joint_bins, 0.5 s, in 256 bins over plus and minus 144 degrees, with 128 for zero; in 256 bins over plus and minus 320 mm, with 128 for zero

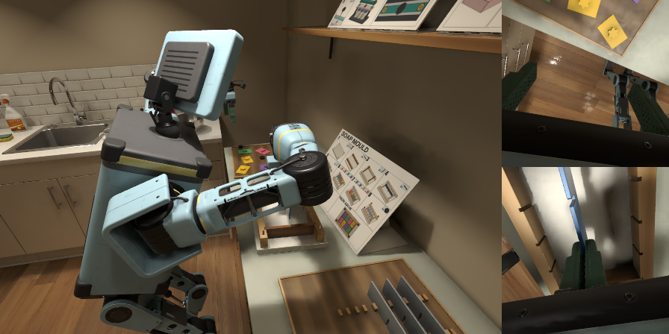R joints 131 16 -98 98 -76 85 4, 461 -21 143, 0 0 -100, 97 -24 0, 3. L joints 20 119 19 105 121 -94 23, 397 447 281, 0 0 -100, 0 -100 0, 110. Torso joints 418. Base. Camera 117 -729 674, 26 83 -49, 94 -33 -4

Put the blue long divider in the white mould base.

127 128 127 128 127 128 128 0 128 128 128 128 128 128 128 255 128 128 128 128
